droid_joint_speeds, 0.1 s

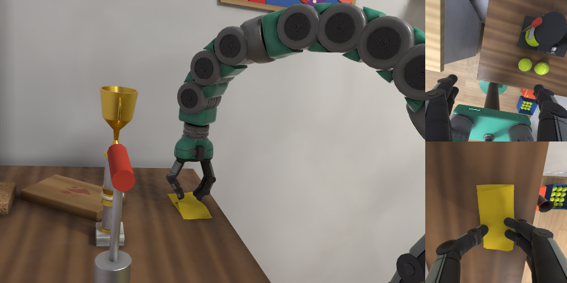R joints 49 15 0 17 0 23 127, 470 -705 36, -2 -1 -100, -100 -7 2, 27, tips 0 -22 145, 12 21 147, -12 22 146. L joints -15 6 -2 17 3 32 115, 530 58 289, 0 0 -100, 14 -99 0, 126, tips 0 75 145, 12 -74 147, -12 -74 147. Camera 742 144 426, -33 -90 -27, -94 31 13

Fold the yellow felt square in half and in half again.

[0.01, 0.01, 0.00, 0.02, -0.01, -0.04, -0.01, 0.82, 0.000, -0.105, 0.036, 0.000, 0.091, 0.024, 0.000, 0.065, 0.024, 0.00, 0.00, 0.00, 0.00, 0.00, 0.00, 0.00, 0.00, 0.000, 0.000, 0.000, 0.000, 0.000, 0.000, 0.000, 0.000, 0.000]
